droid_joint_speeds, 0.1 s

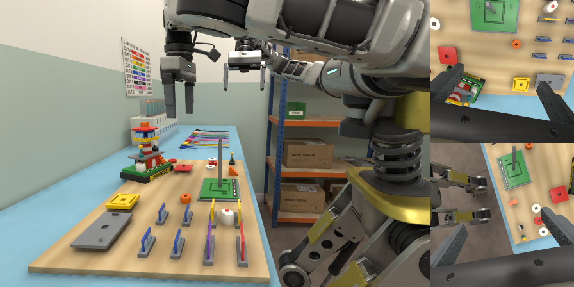R joints 112 59 -83 117 -54 87 -31, 340 -150 306, -4 42 -91, 100 9 0, 110. L joints 101 24 -85 85 -80 101 -117, 472 83 238, 0 0 -100, 0 100 0, 110. Torso joints 380. Base. Camera 266 588 274, 22 -95 -22, -97 -23 0

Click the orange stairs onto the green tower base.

[0.00, 0.00, 0.00, 0.00, 0.00, 0.00, 0.00, 0.00, 0.00, -0.01, 0.00, 0.00, 0.00, 0.00, 0.01, 0.00, 0.000, 0.000, 0.000, 0.33]
